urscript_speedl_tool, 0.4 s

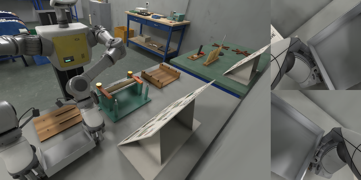R -302 529 183, 0 100 0, 66 0 -75, 21, tips 16 34 133, 26 70 136, 7 73 136, -11 43 65. L -144 529 323, 0 100 0, -67 0 74, 23, tips 15 -32 135, 25 -69 136, 7 -72 135, -11 -44 68. Base. Camera 554, 4 62 78, 100 -7 0

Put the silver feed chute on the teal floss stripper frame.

speedl(in_tool([-0.001, -0.001, -0.038, 0.00, 0.00, 0.00]), a=5) # right
rq_move(246) # right
set_thumb([0.000, 0.000, 0.000]) # right
set_index([0.000, 0.000, 0.000]) # right
set_middle([0.000, 0.000, 0.000]) # right
set_ring([0.000, 0.004, -0.009]) # right
speedl(in_tool([0.000, 0.000, -0.040, 0.00, 0.00, 0.00]), a=5) # left
rq_move(247) # left
set_thumb([0.000, 0.000, 0.000]) # left
set_index([0.000, 0.000, 0.000]) # left
set_middle([0.000, 0.000, 0.000]) # left
set_ring([0.000, -0.003, -0.009]) # left
set_base([0.000, 0.000, 0.000])
